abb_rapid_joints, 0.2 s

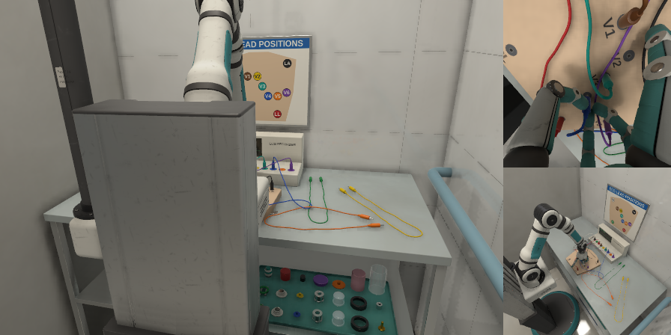R joints -6 31 124 -1 28 82, 472 45 53, -4 -1 -100, 25 -97 0, 12, tips 0 -10 130, 109 -35 131, 9 14 137, -6 13 132, -101 -32 140. Torso joints 753. Base. Camera -580 -251 570, 91 23 -35, 23 -97 -3
MoveAbsJ [-6.4,30.9,123.6,-0.9,27.9,82.5], vmax, fine, tool0;
g_MoveTo 11.9;
Set_thumb [0.0,-10.5,129.8];
Set_index [108.9,-35.2,131.4];
Set_middle [9.5,14.1,137.2];
Set_ring [-6.1,13.1,132.3];
Set_little [-100.6,-32.4,139.6];
Set_torso [753.1];
Set_base [0.0,0.0,0.0];

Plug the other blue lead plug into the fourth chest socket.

MoveAbsJ [-6.3,30.9,124.3,-0.9,25.8,82.4], vmax, fine, tool0;
g_MoveTo 0.0;
Set_thumb [0.0,-3.8,124.8];
Set_index [109.0,-35.2,131.4];
Set_middle [9.5,13.9,136.4];
Set_ring [-2.0,2.1,124.5];
Set_little [-102.6,-33.0,137.9];
Set_base [0.0,-0.1,0.0];
